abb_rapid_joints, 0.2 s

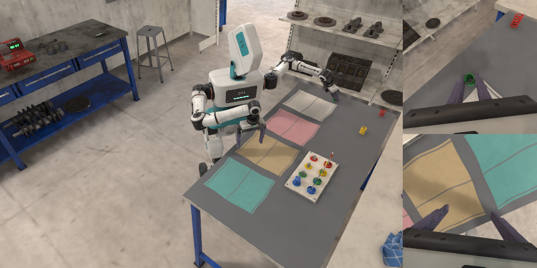R joints 94 19 -72 93 -85 109 -104, 438 -52 922, 0 0 -100, 0 -100 0, 128. L joints 94 133 -86 115 58 -84 68, 136 742 871, 3 57 -82, 100 -5 0, 29. Torso joints 232. Base. Camera 1481 -597 2052, -72 18 -67, 26 97 -2
T_ROB_R: MoveAbsJ [93.9,18.6,-72.4,93.1,-85.0,108.6,-104.2], vmax, fine, tool0;
T_ROB_R: g_MoveTo 128.0;
T_ROB_L: MoveAbsJ [93.7,133.2,-85.8,114.7,58.2,-83.9,67.9], vmax, fine, tool0;
T_ROB_L: g_MoveTo 28.9;
Set_torso [232.3];
Set_base [0.0,0.0,0.0];

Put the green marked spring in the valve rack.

T_ROB_R: MoveAbsJ [93.7,18.7,-72.5,93.2,-85.2,108.4,-104.2], vmax, fine, tool0;
T_ROB_L: MoveAbsJ [93.6,132.5,-81.9,114.3,59.9,-87.1,66.5], vmax, fine, tool0;
T_ROB_L: g_MoveTo 21.1;
Set_torso [233.8];
